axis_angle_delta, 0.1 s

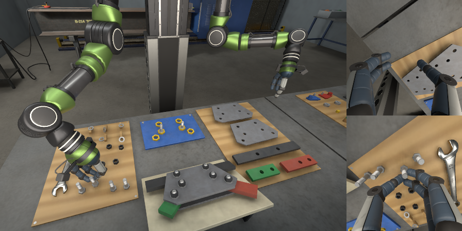R 553 -409 47, 0 0 -100, -42 -91 0, 0, tips 0 -8 145, 12 13 147, -12 4 145. L 354 449 132, 0 0 -100, 82 -57 0, 55, tips 0 37 146, 12 -36 146, -12 -36 146. Base. Camera 890 -260 537, -74 24 -63, 28 96 4

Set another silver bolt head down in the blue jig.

right position: 0.0 0.0 3.3; thumb: 0.0 0.3 -0.1; index: 0.0 -0.6 -0.2; middle: 0.0 0.0 0.0
left position: 0.0 0.0 0.0; gripper: 5.5; thumb: 0.0 0.0 0.0; index: 0.0 0.0 0.0; middle: 0.0 0.0 0.0
